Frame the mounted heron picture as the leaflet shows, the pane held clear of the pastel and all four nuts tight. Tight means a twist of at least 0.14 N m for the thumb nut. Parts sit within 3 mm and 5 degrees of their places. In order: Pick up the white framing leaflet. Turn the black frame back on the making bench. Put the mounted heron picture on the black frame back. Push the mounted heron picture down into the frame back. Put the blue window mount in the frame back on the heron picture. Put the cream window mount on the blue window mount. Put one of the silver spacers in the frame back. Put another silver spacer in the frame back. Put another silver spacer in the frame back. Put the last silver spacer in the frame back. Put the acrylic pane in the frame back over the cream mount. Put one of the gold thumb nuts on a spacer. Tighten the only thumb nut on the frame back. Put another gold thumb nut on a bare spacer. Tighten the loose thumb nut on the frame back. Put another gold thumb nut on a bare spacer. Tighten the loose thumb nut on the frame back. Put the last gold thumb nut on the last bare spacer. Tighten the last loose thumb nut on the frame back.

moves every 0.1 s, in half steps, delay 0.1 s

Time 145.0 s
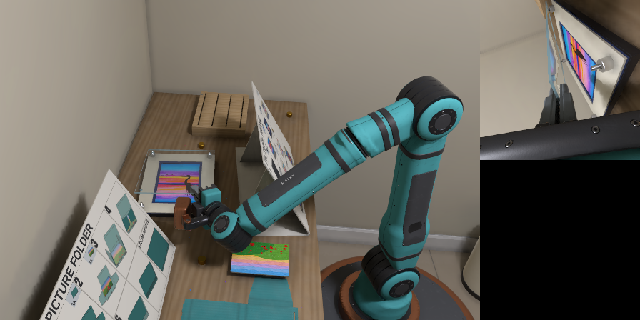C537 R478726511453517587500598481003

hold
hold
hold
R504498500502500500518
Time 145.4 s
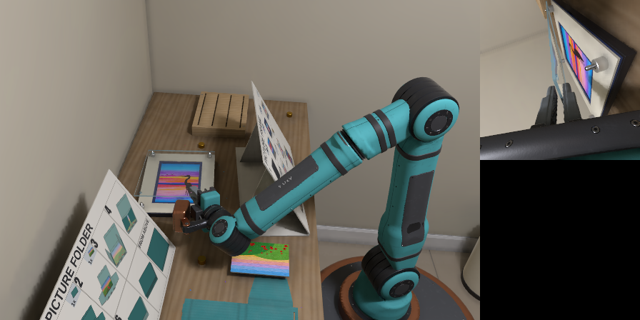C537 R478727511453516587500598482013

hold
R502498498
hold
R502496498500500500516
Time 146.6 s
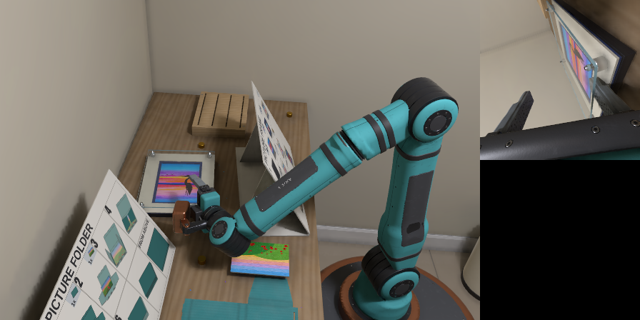C537 R478727510453515587500599483092

R504496494
R508496490
R512496482
R516496476
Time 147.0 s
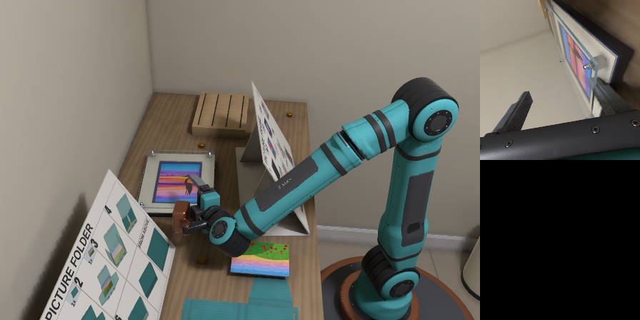C537 R478727510453515587500598483092

R518496468
R520496464
R520496468
R518498474
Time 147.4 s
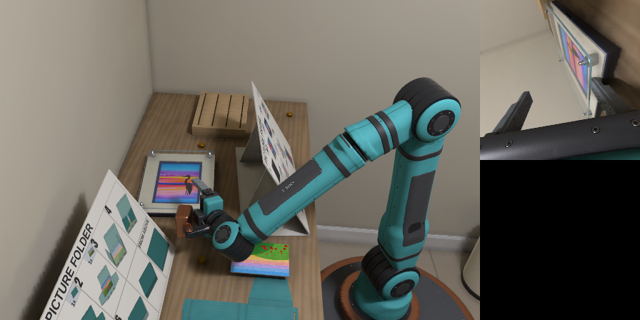C537 R480727505453515587500598483092

R512498484
hold
R504498498
hold
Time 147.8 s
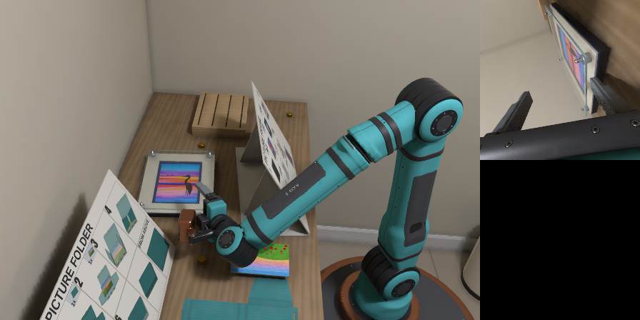C537 R482727502453515587500598483091

hold
R504470498
R506444494500498498492
R506422484494496492500
R505420476486490482485
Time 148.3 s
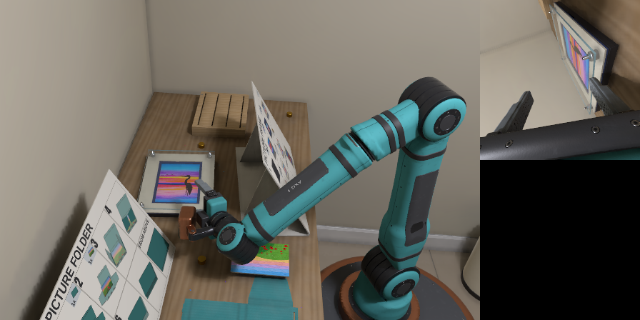C537 R483722501453516587501598483083

R501438464477484468500
R498464454468478458492
R498488447463476452500
R497502444462474451491
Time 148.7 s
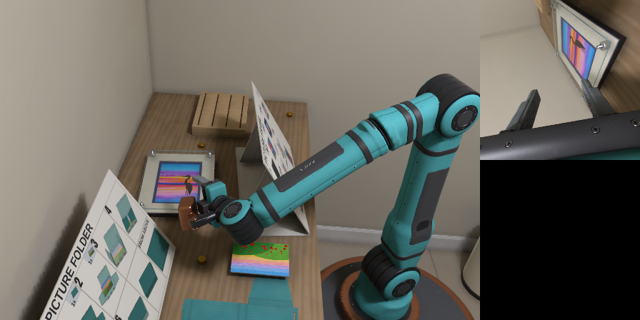C537 R483714496451535580520594471065

R499512442461472450500
R503518440459470450492
R505518439460470450500
R508518440459470450493
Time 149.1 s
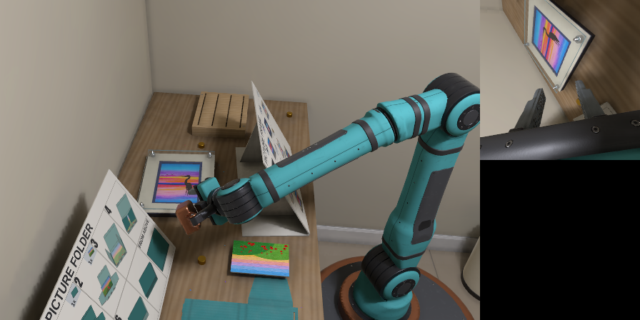C537 R482716486454564561550576458048

R510520438459470448500
R514522438458470449500
R515522437458470451500
R519522439458470451500
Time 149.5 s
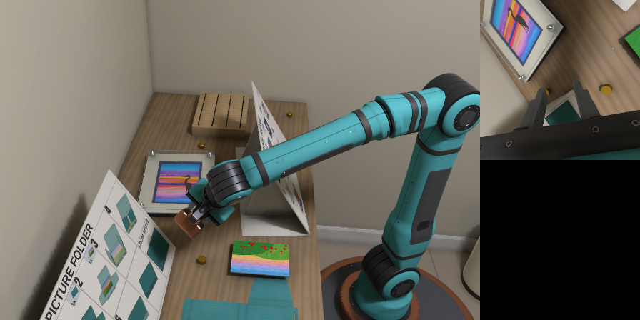C537 R484720476468587538576548455041

R521528440457470453500
R522534443460470453503
R520550450463474460500
R515562461470480467496
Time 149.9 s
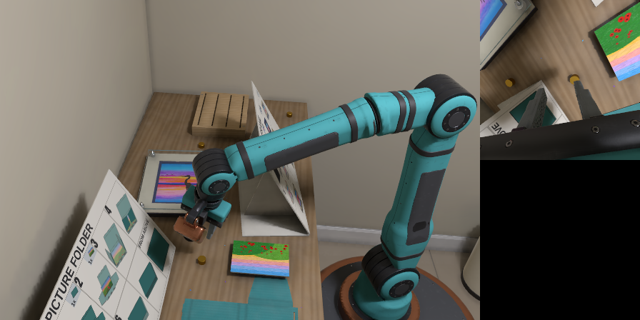C537 R486725467488598513591516462044

R512566476480488478500
R508562486
R505542496
R504524499
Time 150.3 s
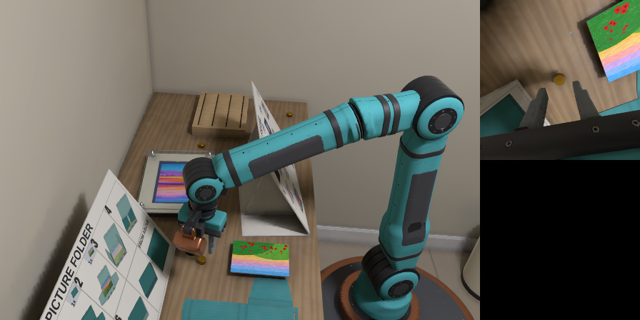C537 R488735462499600502595501468040

hold
hold
hold
hold
R498516501
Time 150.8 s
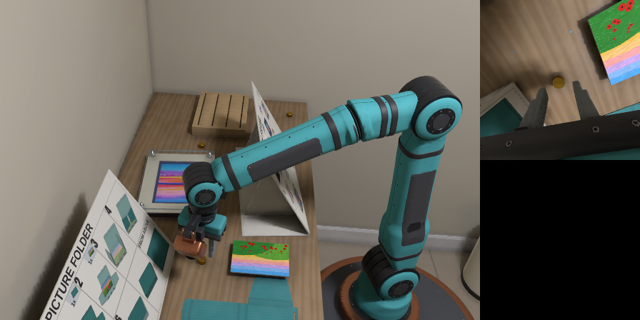C537 R488737462500600501595501468040

R496534499500498500500
R496548499
R500548500
R504532501500500500500
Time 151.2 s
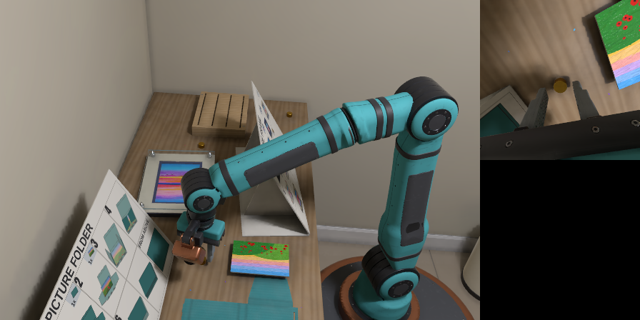C537 R487743462500600501595501469040

R504516501
hold
R502498499500500500460
hold
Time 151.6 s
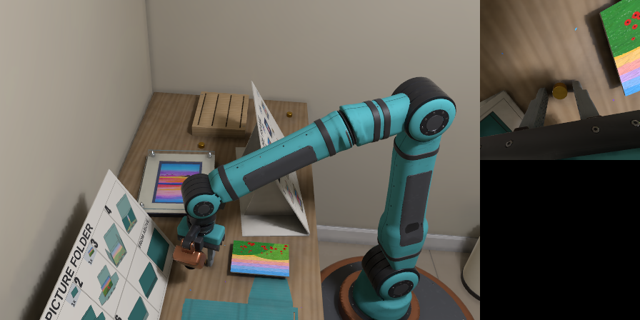C537 R487746462500600501595500469040

hold
hold
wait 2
R502472499
R501444504500498500500
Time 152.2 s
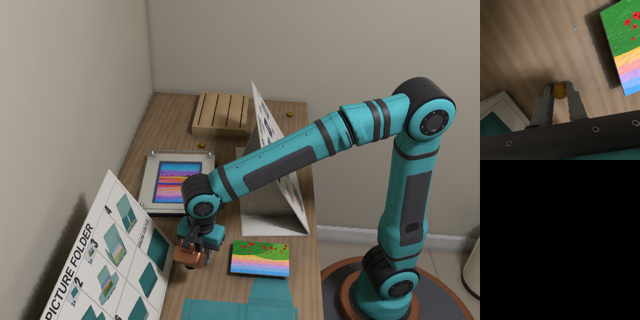C537 R487746462500600501595500469021

R504412524500488500500
R506396551500474500500
R507396582500458500500
R509408603500446500500
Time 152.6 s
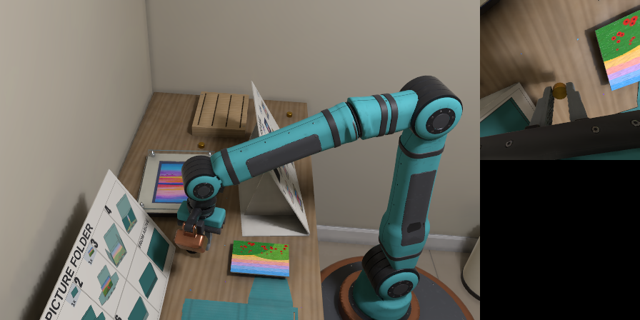C537 R487733467500600501597500477021

R510426618500438500500
R511442624500434500500
R510458624502432500500
R510472621502434500500
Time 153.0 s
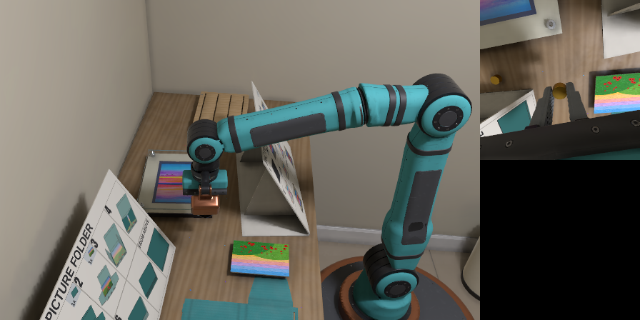C537 R488721486500600500599500511021

R511498609502440500500
R509524591502450501500
R506546561502468501500
R503552534502482501500
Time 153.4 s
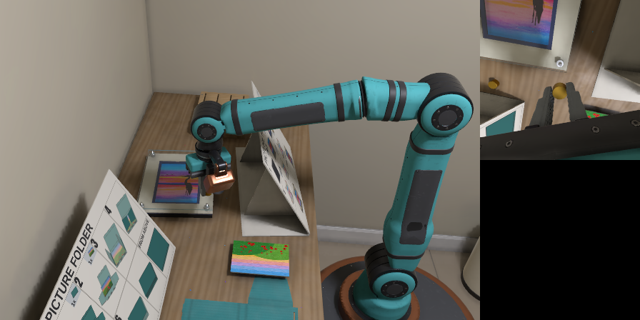C537 R490721503499600500590501543021

R499540515
R500524504
hold
R503502499500500500500
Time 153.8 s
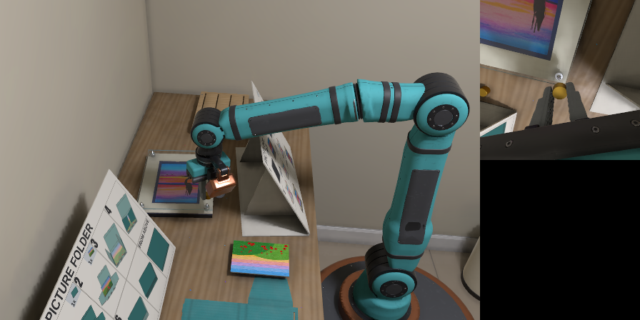C537 R489728506499600501588501547021

hold
hold
hold
R500508504
R498520508
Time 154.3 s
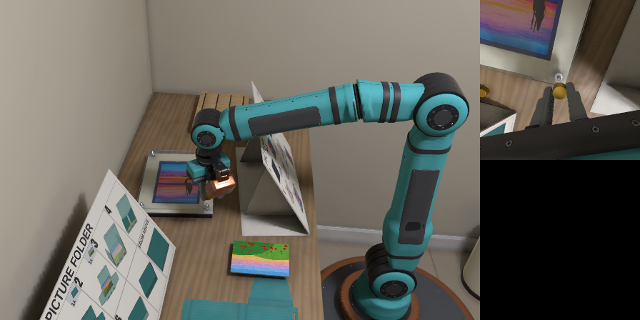C537 R489728506499600501588501547021

R498528508
R500528504
R502520501
R502514501
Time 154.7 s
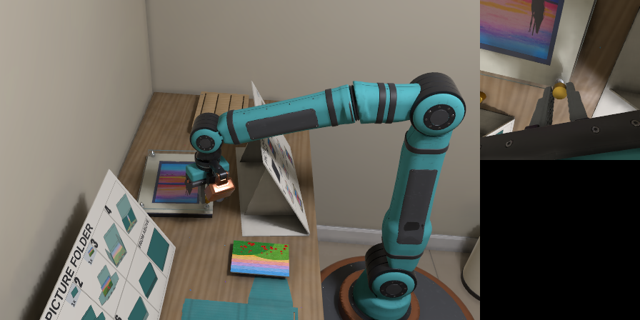C537 R489733507499600501588500547021

R500510500
R500510500
R501508498
R501506498
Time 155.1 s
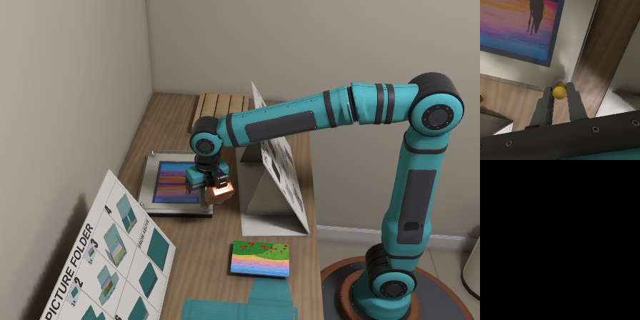C537 R488735507499600501588500547021

hold
hold
hold
R503498499500544500500
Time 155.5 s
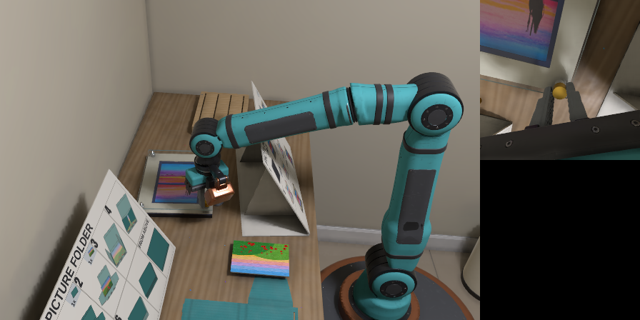C537 R488736507499600501588500547021

R503498499500588500500
R503498499500626500500
R504498501500640500500
R504498500500646500500
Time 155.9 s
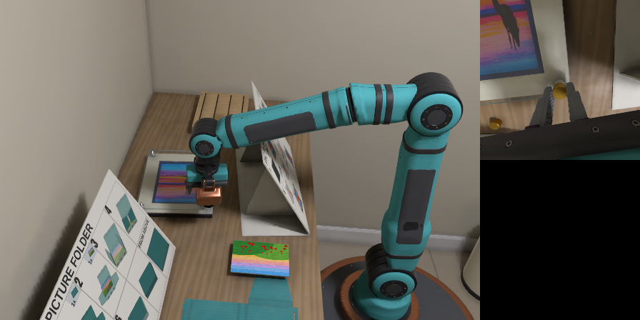C537 R488736507500600501600500502021

R504498500500648500500
R504498499500648500500
R504498500500648500500
R504498499500648500500
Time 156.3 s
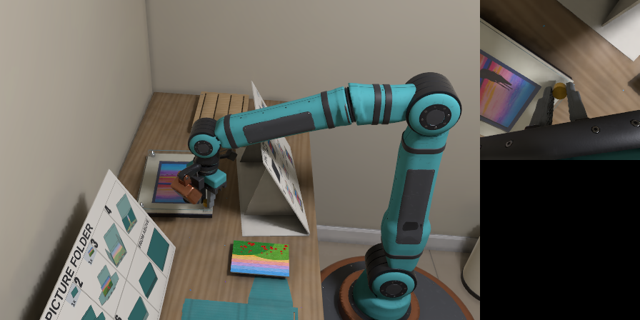C537 R488736507501600501569500427021

R506498499500648500500
R505498498500648500500
R506498499500648500500
R506498498500650500500
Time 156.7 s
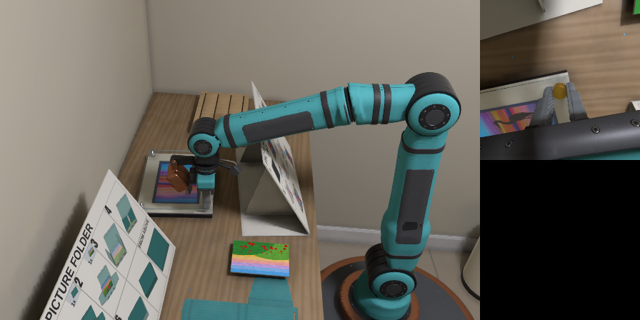C537 R488736507501600500492500400021

R506498497500650500500
R504498498500650500500
R503498498500648500500
R503498497500648500500
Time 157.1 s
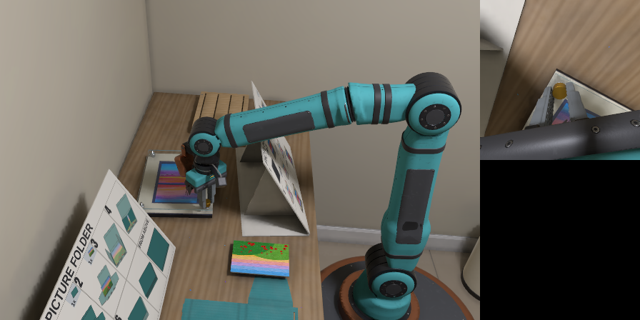C537 R488736507501600500420500440021

R504496498498648499500
R503496497498648499500
R502498496498648500500
R502498498500646500500
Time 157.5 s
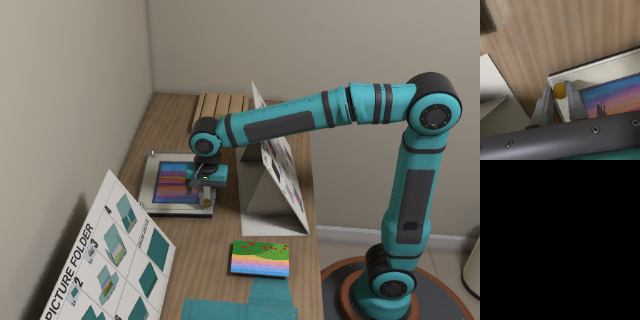C537 R489736507500600499402500519021

R502496499500644500500
R502496499498642501500
R502496499498640501500
R501496498499610502500
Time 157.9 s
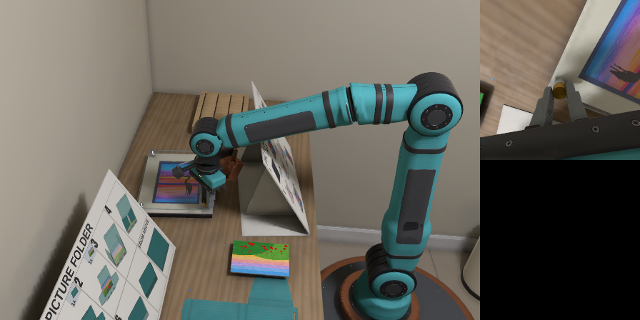C537 R489736507499600499446500584021

R501496498500568500500
hold
hold
hold
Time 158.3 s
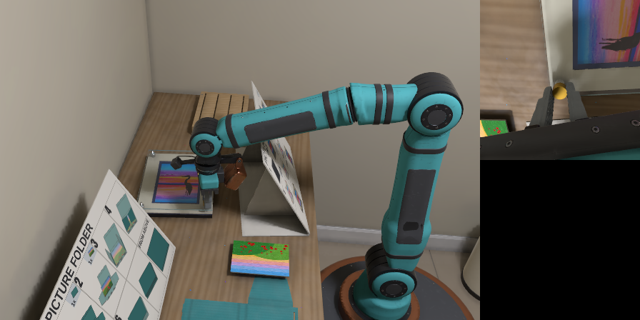C537 R489736507500600500483500598021

hold
R502496500500454502515
R502496500500410502508
R502496498500374500500
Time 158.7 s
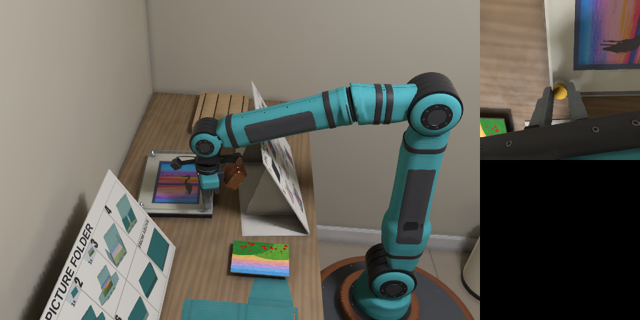C537 R488736507499600500472500596033

R503498499500362500500
R503498499500358500500
R503498500500356500500
R503496500500354500500
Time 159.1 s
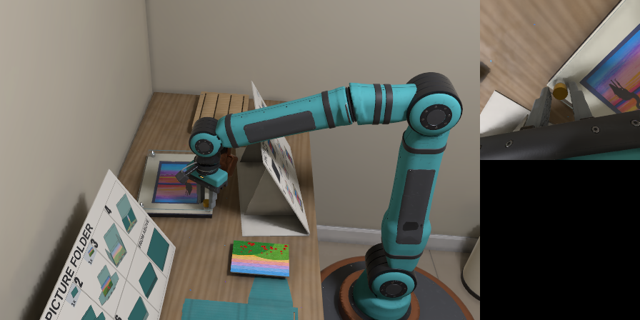C537 R489736507500600499413501550029

R502496499500352500500
R502496500500352500500
R504498500500352500500
R504498501500352502500
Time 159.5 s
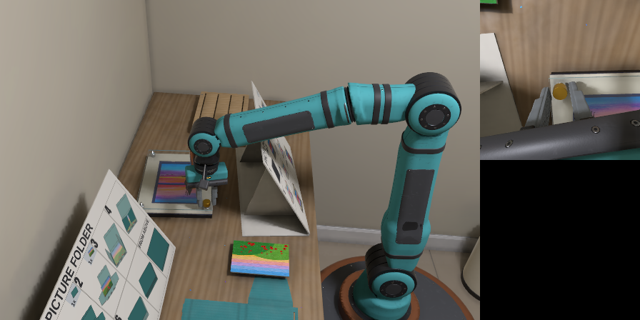C537 R488736507501600499405501470029

R502496501499352502500
R502496501499352502500
R503496500500352500500
R503498501500352500500
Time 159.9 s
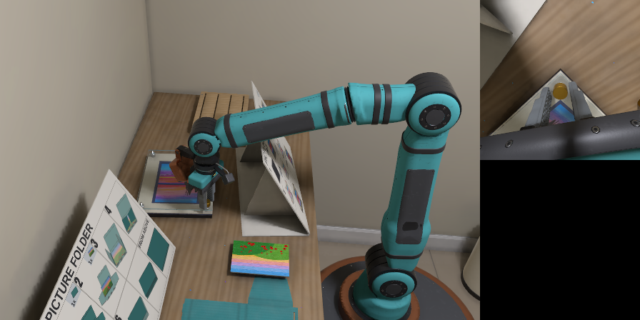C537 R488736507501600500459501409029

R504498499500352500500
R502498500500352500500
R502498500500350500500
R502498501500350500500
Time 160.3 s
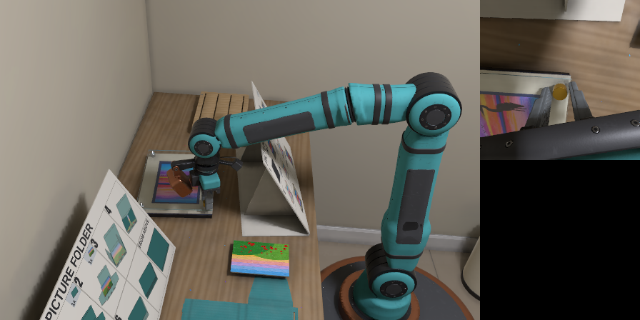C537 R489736507501600501540501408029

R502498501500352500500
R503498500500354500500
R503498500500356500500
R502498499500358500500
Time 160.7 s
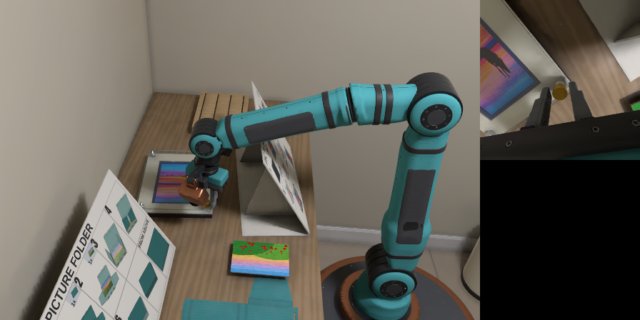C537 R488736507500600502595501468029

R502496500500360498495
R502498500500414498500
R502498500500500500500
R502498501500578500489
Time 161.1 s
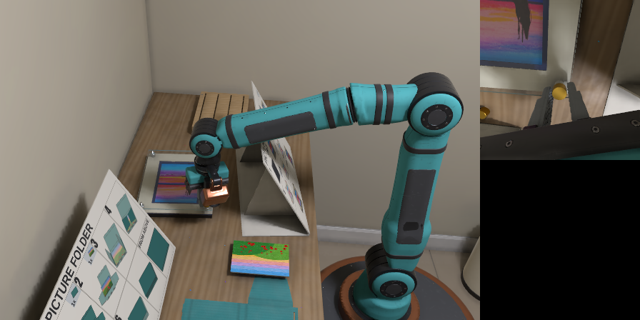C537 R488736507499600501594500533024

R503496499500622500500
R504496501500638500500
R504496500500644500500
R504496499500646502500
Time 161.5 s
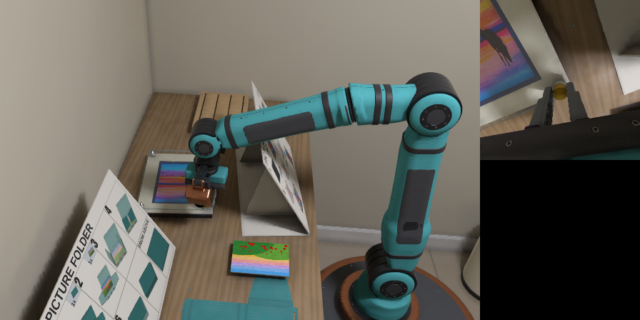C537 R488736507500600501596500470021

R503496501501648502500
R503496500500648500500
R503496500500648500500
R503496499500648500500
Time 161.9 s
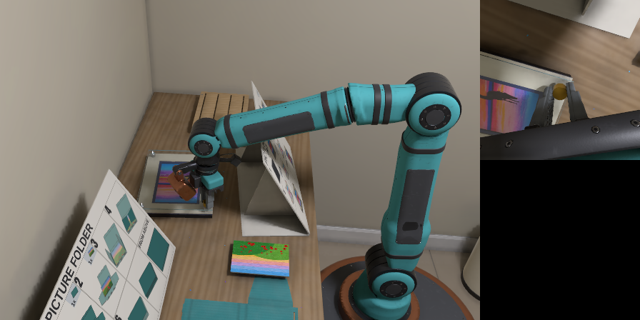C537 R489736507501600501542500409021

R503496499502648501500
R502496500502648500500
R502496500500648500500
R502496499500648500500
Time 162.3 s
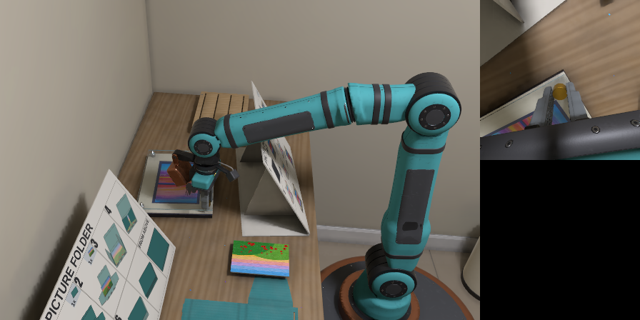C537 R489736507501600500461500408021

R502496499500648500500
R503496500502648499500
R502496501500648500500
R502496501500648500500
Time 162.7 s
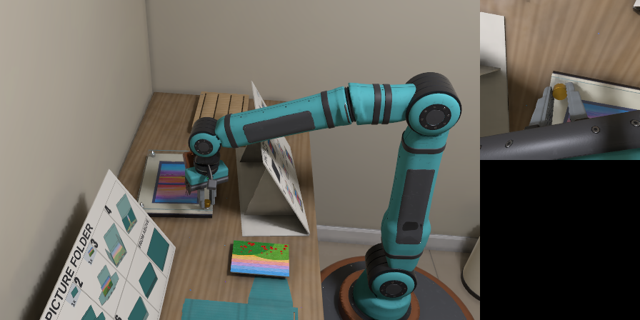C537 R489736507501600499406500467021

R502496500500648500500
R502496500500648498500
R502498500500646498500
R503498501500644500500
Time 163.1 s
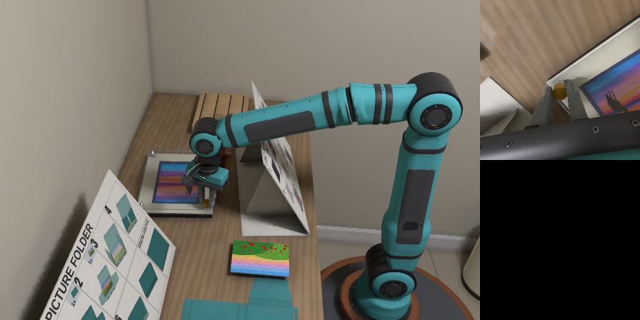C537 R488737507500600499412500548021

R503496501500642500500
R501496501500628500500
R502496501500588500500
R502496501500546500500
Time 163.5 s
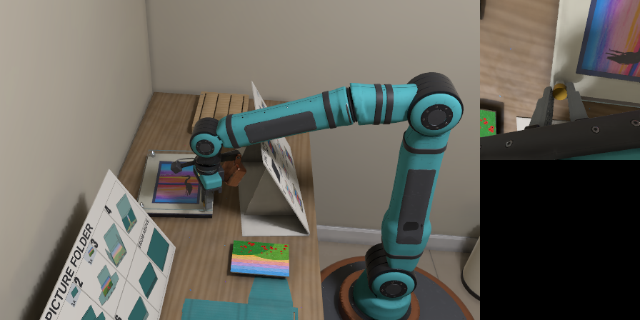C537 R488737507499600499470500595021

hold
hold
hold
R502496500500456500514
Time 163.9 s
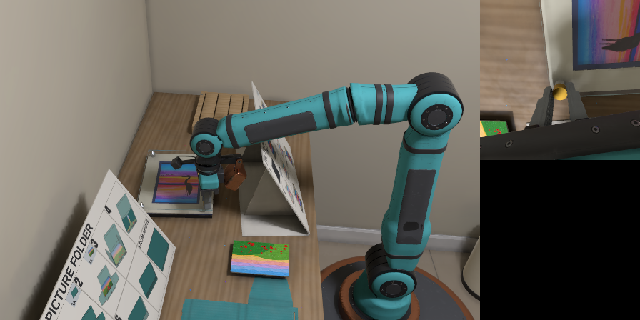C537 R488737507499600499483500598021

R502496498500412500508
R502496498500376500500
R504498500500362500500
R504498500500356500500
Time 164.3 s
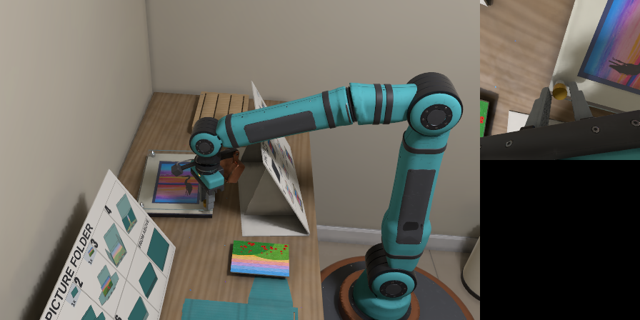C537 R488736507499600499440501580029

R503498500500354500500
R503498500500354500500
R502498499500352500500
R502496500500352502500
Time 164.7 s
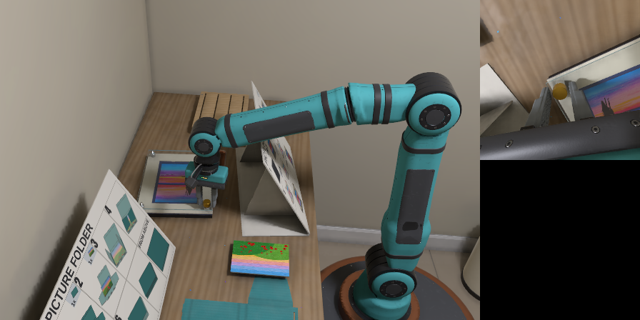C537 R489737507501600499401501511029

R502496500500352502500
R504496501500352502500
R504498500500352500500
R503498500500352500500
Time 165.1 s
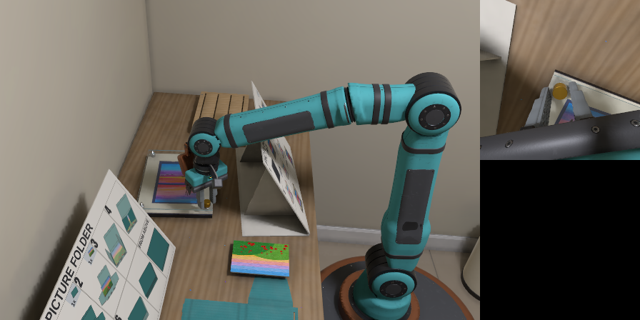C537 R489736507501600499425501433029

R503498497500352500500
R502498499500352500500
R504496499498352501500
R502496500498352500500
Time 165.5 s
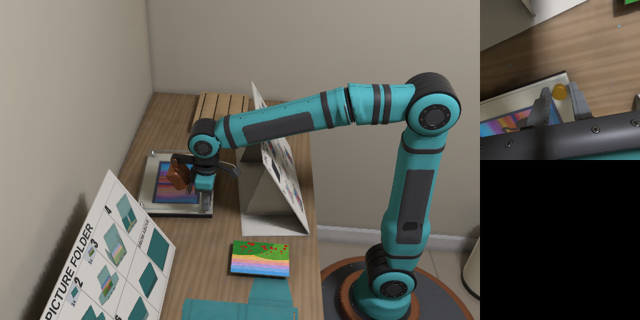C537 R489737507501600501500501400029

R502496500500352500500
R502498501500352500500
R502498501500352500500
R501498501500352500500
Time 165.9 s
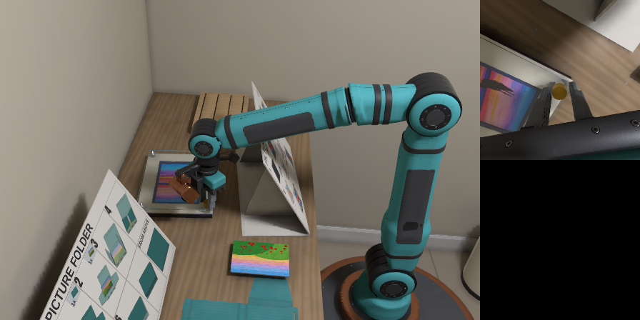C537 R489736507501600501574500433029

R500498500500352500500
R502498499500352500500
R502500500500358500495
R502498500500420500500
